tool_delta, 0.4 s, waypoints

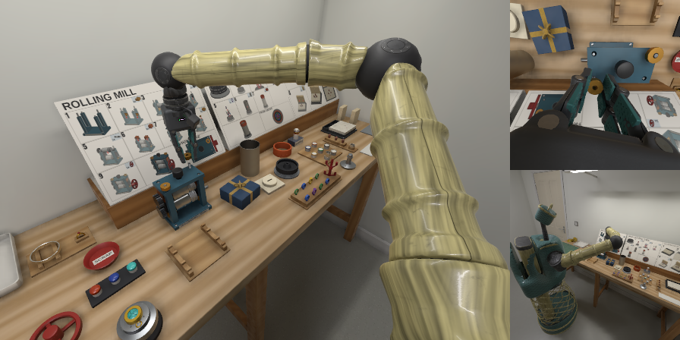R -205 372 613, 0 100 0, -88 0 -48, 22. Base. Head -26 35. Camera 568, 0 58 81, 100 0 0

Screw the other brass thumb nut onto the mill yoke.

R499499503500500495490 B500500500 E500500
